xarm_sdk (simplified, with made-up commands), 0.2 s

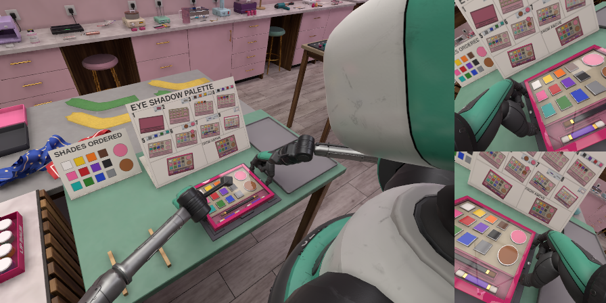R 418 -286 25, 3 23 -97, 99 -11 1, 40, tips 15 9 124, 15 84 125, 6 43 74, -10 40 66, -22 39 59. L 448 -40 23, -3 -24 -97, -99 11 0, 40, tips 11 -9 124, 13 -84 125, 6 -44 73, -10 -41 65, -21 -39 59. Base. Camera 60 199 658, 56 -51 -66, -65 -76 3
right.set_servo_cartesian([417.6, -285.6, 25.5, 179.6, -13.3, 83.7])
right.set_gripper_position(351)
right.move_thumb(14.9, 9.1, 124.2)
right.move_index(14.9, 84.2, 125.2)
right.move_middle(6.4, 43.3, 74.2)
right.move_ring(-9.5, 40.2, 65.6)
right.move_little(-21.6, 39.0, 59.4)
left.set_servo_cartesian([447.8, -40.4, 23.2, -179.9, -13.8, -96.4])
left.set_gripper_position(351)
left.move_thumb(11.2, -9.2, 123.9)
left.move_index(13.1, -84.1, 124.8)
left.move_middle(6.2, -43.5, 73.1)
left.move_ring(-10.0, -40.7, 64.9)
left.move_little(-21.4, -39.3, 58.5)
base.move(0.0, 0.0, 0.0)

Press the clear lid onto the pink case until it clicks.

right.set_servo_cartesian([417.2, -284.3, 26.2, 179.5, -13.7, 83.8])
right.set_gripper_position(344)
right.move_thumb(21.9, 9.5, 124.3)
right.move_index(16.4, 83.4, 125.3)
right.move_middle(6.4, 43.4, 73.9)
right.move_little(-21.4, 39.1, 59.5)
left.set_servo_cartesian([446.8, -43.4, 23.9, -179.9, -14.1, -96.8])
left.set_gripper_position(338)
left.move_thumb(15.9, -9.2, 124.4)
left.move_index(15.2, -83.7, 125.1)
left.move_middle(6.3, -43.5, 73.2)
left.move_ring(-10.0, -40.8, 65.0)
left.move_little(-20.9, -39.2, 57.9)
base.move(0.0, 0.2, 0.0)
